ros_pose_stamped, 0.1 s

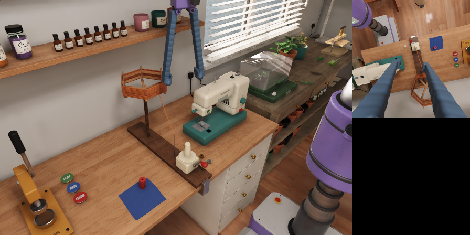R 581 456 1181, 0 -2 -100, 34 94 -1, 115. Camera -84 1088 1616, 61 -55 -57, -67 -74 0
pose: {position: {x: 0.5807, y: 0.4560, z: 1.1807}, orientation: {x: 0.172, y: 0.985, z: -0.007, w: 0.001}}
gripper: {position: 0.1150}

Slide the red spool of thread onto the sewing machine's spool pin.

pose: {position: {x: 0.5701, y: 0.5078, z: 1.1784}, orientation: {x: 0.185, y: 0.983, z: -0.002, w: -0.001}}
gripper: {position: 0.1100}
